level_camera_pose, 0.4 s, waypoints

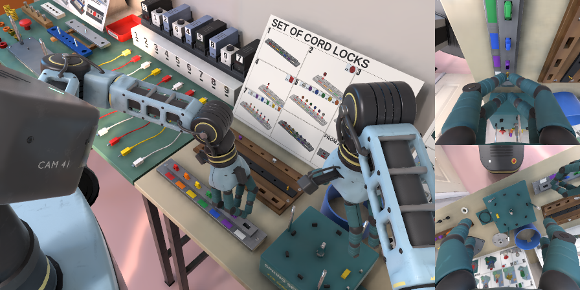R 187 542 355, 0 100 0, -40 0 92, 112, tips 19 -66 131, 19 66 131, -19 66 131, -19 -66 131. L 35 721 484, 24 94 -24, 70 0 71, 1, tips 18 9 131, 19 -9 131, -19 -7 131, -19 7 131. Base. Camera 791, -1 73 68, 100 2 0
R547636339500600500460500592112t500500500i500500500m500500500r500500500 L509680371524594476570500571001t500500500i500500500m500500500r500500500 B500500500

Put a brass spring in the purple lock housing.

L509684371524594476570500571000t500496498i500506498m500505498r500495498
